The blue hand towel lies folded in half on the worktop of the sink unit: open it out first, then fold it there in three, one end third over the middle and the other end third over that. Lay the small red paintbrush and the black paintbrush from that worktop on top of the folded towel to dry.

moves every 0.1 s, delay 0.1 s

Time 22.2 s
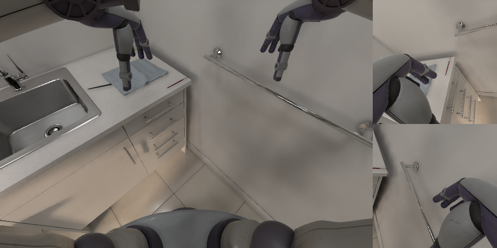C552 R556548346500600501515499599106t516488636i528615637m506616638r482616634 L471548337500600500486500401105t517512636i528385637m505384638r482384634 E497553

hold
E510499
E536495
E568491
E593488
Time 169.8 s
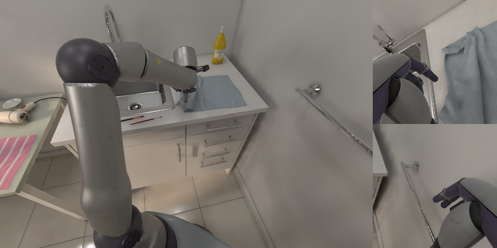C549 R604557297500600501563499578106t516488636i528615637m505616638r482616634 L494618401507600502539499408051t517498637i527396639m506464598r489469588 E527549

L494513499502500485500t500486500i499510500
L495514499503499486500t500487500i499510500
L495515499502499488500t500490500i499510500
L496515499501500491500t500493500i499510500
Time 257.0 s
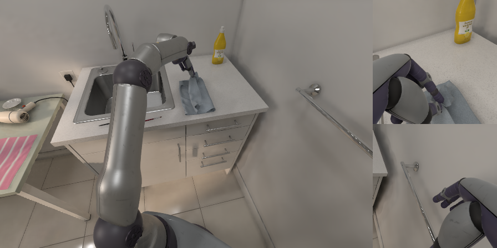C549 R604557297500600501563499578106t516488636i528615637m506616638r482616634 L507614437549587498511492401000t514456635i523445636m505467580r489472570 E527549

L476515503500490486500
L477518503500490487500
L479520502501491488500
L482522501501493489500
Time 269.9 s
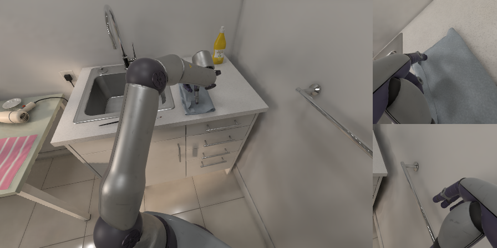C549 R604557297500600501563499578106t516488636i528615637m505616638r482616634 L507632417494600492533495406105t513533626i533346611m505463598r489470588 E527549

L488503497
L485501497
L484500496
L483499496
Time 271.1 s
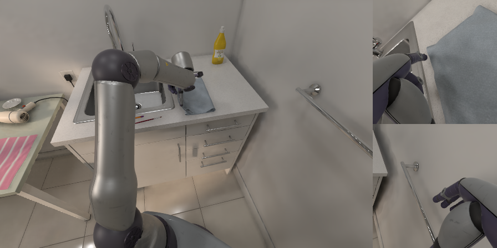C549 R604557297500600501563499578106t516488636i528615637m506616638r482616634 L487630412495599491533494406105t513533626i533346611m505463598r489470588 E527549

L496474492
L498478493
L500485495
L500493498
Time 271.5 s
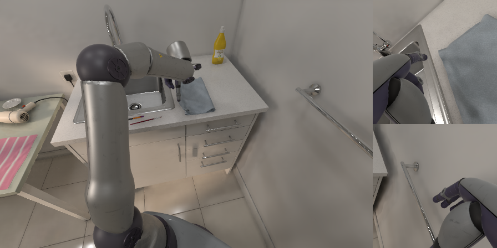C549 R604557297500600501563499578106t516488636i528615637m506616638r482616634 L485620409495600492533494406105t513533626i533346611m505463598r489470588 E527549

hold
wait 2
Lt500499500i500502502
Lt501495503i499511510
Lt502488506i497524519
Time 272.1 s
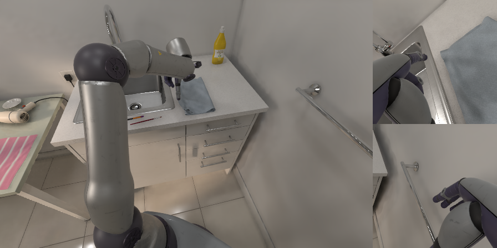C549 R604557297500600501563499578106t516488636i528615637m506616638r482616634 L485618408495599491533493406105t513533626i533346611m505463598r489470588 E527549

Lt503483508i496533522
Lt503485507i497525515
Li498518509
hold
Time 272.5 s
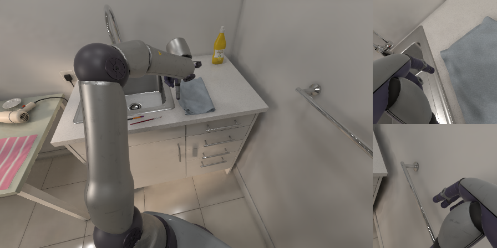C549 R604557297500600501563499578106t516488636i528615637m505616638r482616634 L485618408495599491533493406084t515519633i530374632m505463598r489470588 E527549

hold
hold
L492499499501500501500t500494501i499508501
L482499498t500489501i499512500
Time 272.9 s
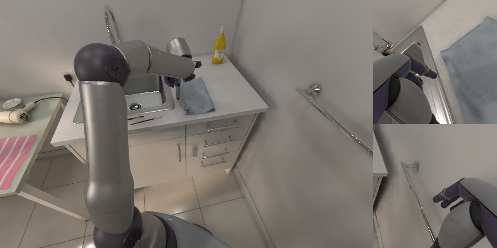C549 R604557297500600501563499578106t516488636i528615637m506616638r482616634 L485618408495599491533493406071t516513636i528386638m505463598r489470588 E527549

L469499497502499501500t500488501i499512500
L458499494503498502500t500488500i499511500
L452499490503498502500t500489499i499512493
L450499487503498502500t500489493i499512487
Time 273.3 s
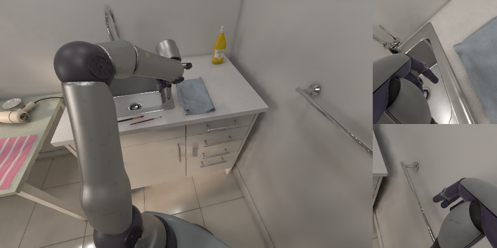C549 R604557297500600501563499578106t516488636i528615637m506616638r482616634 L472618407493600494535497406051t517499637i527400638m505463598r489470588 E527549

L451499482503499502500t500488484i499512479
L453500478502499502500t500488481i499511482
L455500473t500490485i499511489
L457500469501499501500t500490490i499511495
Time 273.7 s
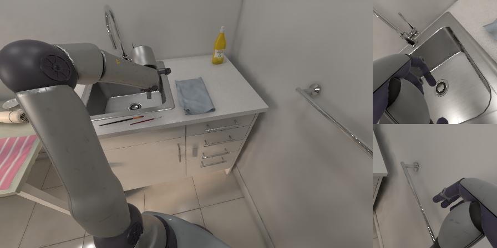C549 R604557297500600501563500578106t516488636i528615637m506616638r482616634 L451617399490599498536502407027t517483623i526416619m506463598r489470588 E527549

L462501465501500502500t500490495i499509499
L467503463t500490497
L472507462499500501500t500496499i500505500
L477511463t500498500
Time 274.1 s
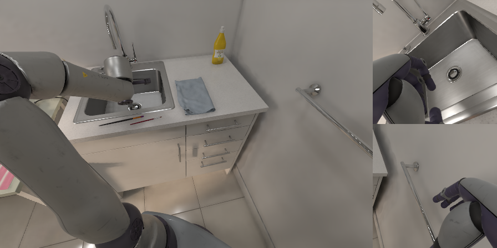C549 R604557297500600501563500578106t516488636i528615637m506616638r482616634 L436618387488599499536504407010t517472614i525427614m506463598r489470588 E527549

L485512472499500500500t500499500
L491510482t500498500
L496506492499500500500t501499499i500503499m500501499r500500499
L499502497t500499500i500499500m500500501r500499500
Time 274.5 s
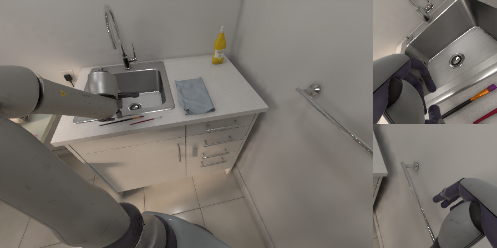C549 R604557297500600501563500578106t516488636i528615637m505616638r482616634 L427622373488599499536503407004t517468613i525431614m506463598r489470588 E527549

Li500499500m500500501
hold
L500501501
L500506501499501500500
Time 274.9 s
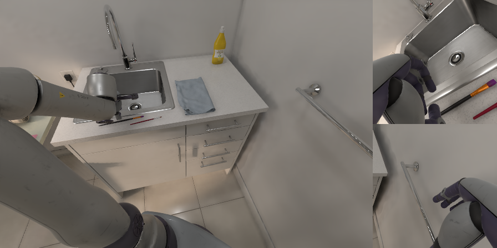C549 R604557297500600501563499578106t516488636i528615637m505616638r482616634 L426623371488599498536503407003t517467613i525431614m506464599r489469588 E527549

L500513500m500500499
L499520500500501500500
L499523500500501499500
L500518500500501499500
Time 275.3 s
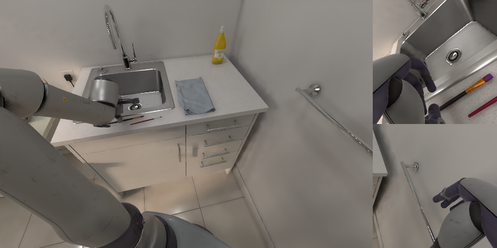C549 R604557297500600501563499578106t516488636i528615637m506616638r482616634 L426630371488599497535502406003t517467613i525431614m506464598r489469588 E527549

L501511500
hold
hold
hold
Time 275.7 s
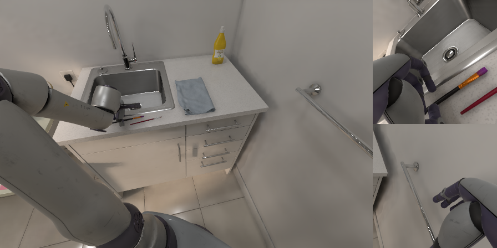C549 R604557297500600501563499578106t516488636i528615637m505616638r482616634 L426634371488599498534502406003t517467613i525431614m505464598r489469588 E527549

L499501499
L499503498
L500504498
L501504499
L500504499
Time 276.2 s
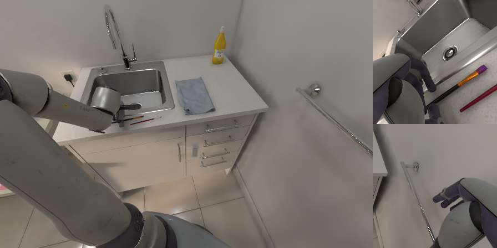C549 R604557297500600501563499578106t516488636i528615637m505616638r482616634 L426635371488599498534502406003t517467613i525431614m505464598r489469588 E527549

L500505500
L500505500
L499505500
L500505500
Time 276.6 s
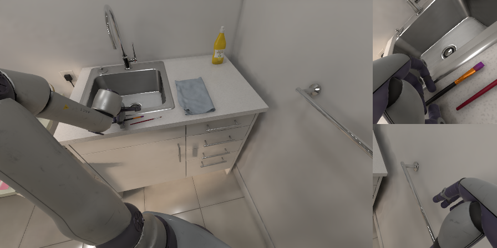C549 R604557297500600501563499578106t516488636i528615637m506616638r482616634 L426637371488599498534502406003t517467613i525431614m506464598r489469588 E527549

L500499500
Li500499502
hold
hold
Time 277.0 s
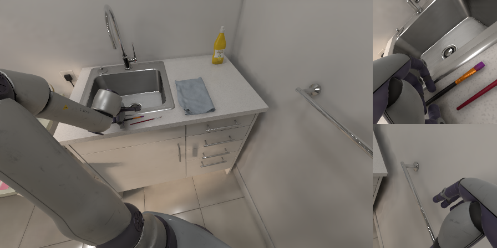C549 R604557297500600501563499578106t516488636i528615637m505616638r482616634 L426637371488599498534502406003t517467613i525431614m506464598r489469588 E527549

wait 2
Lt500495500i499505501
Li499505500
Li499505500
Lt500498500i499505500
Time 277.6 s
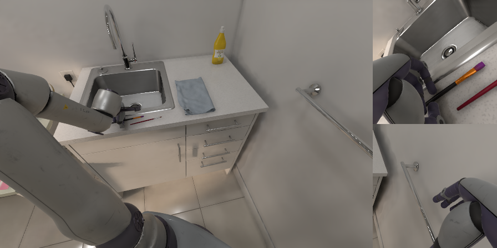C549 R604557297500600501563499578106t516488636i528615637m506616638r482616634 L426637371488599498534502406000t517463613i524435614m506464598r489469588 E527549

Li499505500
Lt500498500i499505500
Lt500497500i499505500
Lt500496500
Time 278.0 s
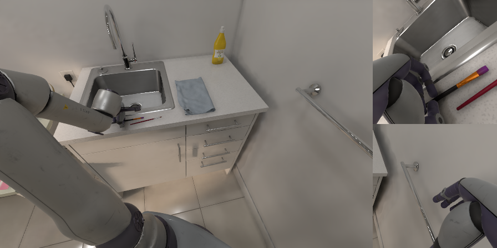C549 R604557297500600501563499578106t516488636i528615637m506616638r482616634 L426637371488599498534502406000t517461613i524441614m505464598r489469588 E527549

Lt500500499i500501499r500501499
L500501500t501498497i500502497m500502495r500502495
hold
Lt501496498i500503499m500502495r500501495
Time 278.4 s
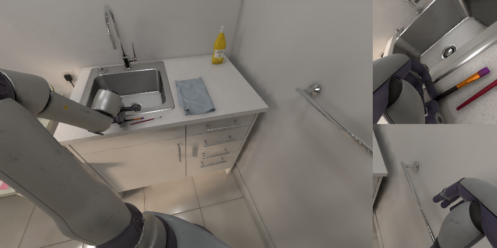C549 R604557297500600501563499578106t516488636i528615637m505616638r482616634 L426637371488599498534502406000t517460613i524442613m505465596r489470585 E527549

Lm500502495r500501495
Lm500502495r500501495
L500501500m500502495r500501495
L500500500m500501495r500501495
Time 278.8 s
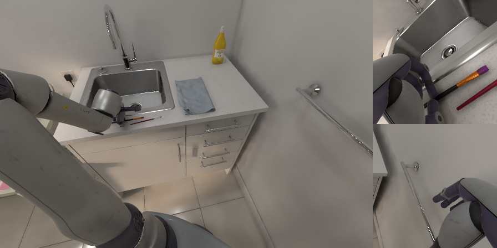C549 R604557297500600501563499578106t516488636i528615637m506616638r482616634 L426637371488599498534502406000t518459613i524442614m506467589r489472579 E527549

Lm500501495r500501495
L500498500
L500495500i500503498m500500496r500499497
L500492500
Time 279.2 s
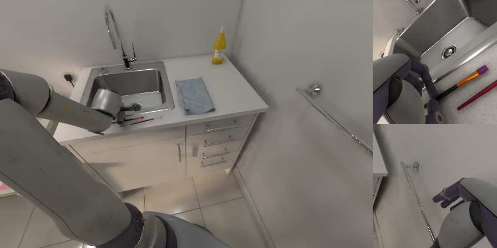C549 R604557297500600501563499578106t516488636i528615637m506616638r482616634 L426636370488599498534502406000t518459613i524442614m505468584r489473574 E527549

L500488500
L500484500
L500480500
L500481500
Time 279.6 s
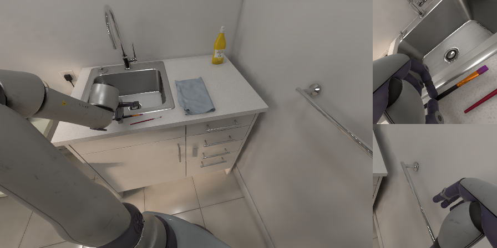C549 R604557297500600501563499578106t516488636i528615637m506616638r482616634 L426630371488599498534502406000t518459613i524442614m505468582r489471572 E527549

L500485500
L500491500
hold
hold
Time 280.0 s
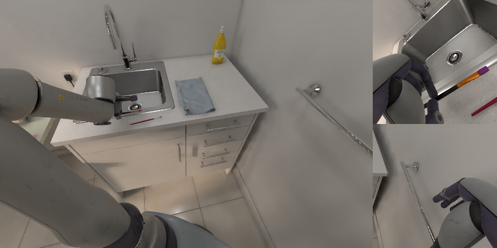C549 R604557297500600501563499578106t516488636i528615637m505616638r482616634 L426625370488599498534502406000t518459613i524442614m505468582r489471572 E527549

hold
L507499502500503500500
L515497505500506500500
L525496508500511500500
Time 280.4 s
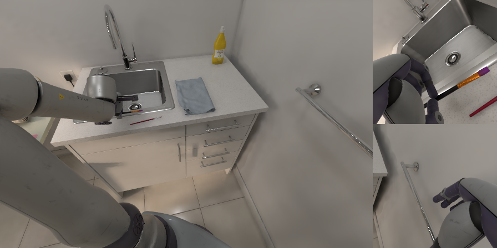C549 R604557297500600501563499578106t516488636i528615637m505616638r482616634 L428624371488599498531502405000t518459613i524442614m506468582r489471572 E527549

L534495510500515500500
L540494512500517500500
L543493513500518500500t499498499i500504498
L543493513500519499500
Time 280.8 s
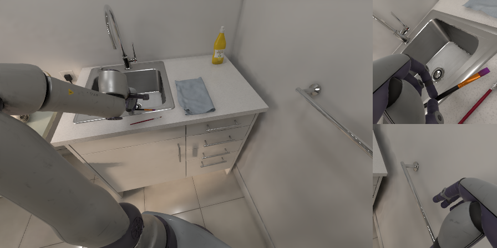C549 R604557297500600501563499578106t516488636i528615637m506616638r482616634 L441622375487599500513502401000t518459613i524442614m506468582r489471572 E527549

L543493513500519499500
L542493513500518500500
L542493513501519500500
L540495514501519499500
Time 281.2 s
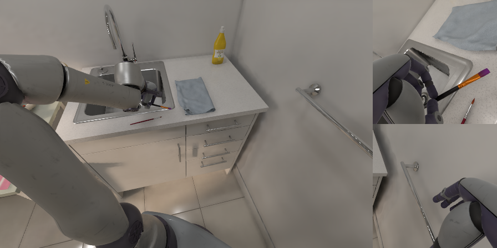C549 R604557297500600501563499578106t516488636i528615637m506616638r482616634 L462619382488599504481501402000t517459613i524442615m505468582r489471572 E527549

L538496516500519499500
L533498518500518499500
L530499521500518499500
L527500522500518500500
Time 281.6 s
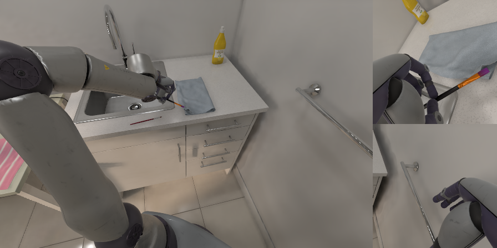C549 R604557297500600501563499578106t516488636i528615637m505616638r482616634 L478618389490599507454502411000t517459613i524442615m505468582r489471572 E527549

L528501522501519500500
L526502521501519500500
L527502522500519500500
L528501521500518500500
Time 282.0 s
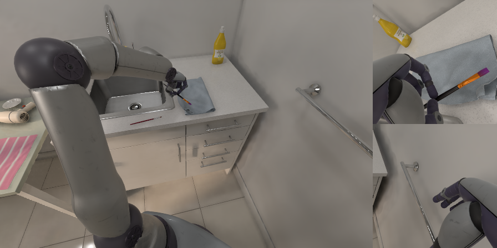C549 R604557297500600501563499578106t516488636i528615637m506616638r482616634 L489618398492599510434502425000t517459613i524442615m506468582r489471572 E527549

L529502521500519500500
L529504522500519500500
L529507523500519500500
L530511524500518500500
